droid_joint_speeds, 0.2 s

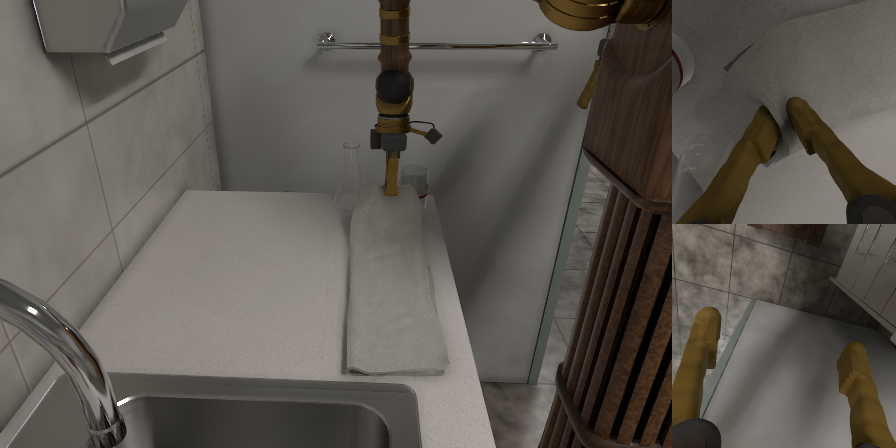R joints 117 2 58 107 110 55 -89, 363 23 256, -1 0 -100, 0 100 0, 100. L joints 123 43 -17 112 -59 -11 107, 274 469 96, -12 0 -99, -99 -5 12, 7. Torso joints 644. Camera -712 521 538, 88 6 -47, 6 -100 -1

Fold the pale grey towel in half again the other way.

[0.00, 0.01, 0.00, 0.00, 0.00, 0.00, -0.01, 0.00, 0.67, 0.01, -0.83, 0.64, -0.34, 0.32, -0.04, 0.93, -0.002]
